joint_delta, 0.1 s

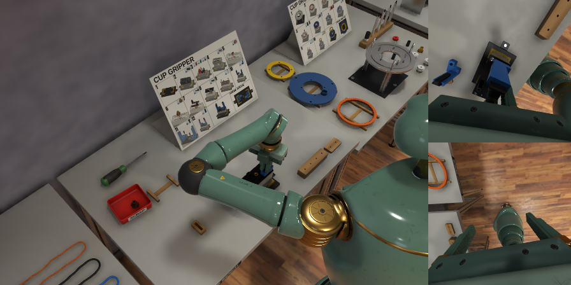R joints 143 84 -113 131 -119 130 -128, 330 -360 233, 0 0 -100, -77 -64 0, 110. L joints 104 58 -96 126 -122 105 -10, 398 234 123, 0 0 -100, -71 -70 0, 8. Torso joints 304. Base. Camera -325 598 1184, 63 -17 -76, -26 -97 0

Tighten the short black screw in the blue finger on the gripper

L519499478500512486301492 B500500500
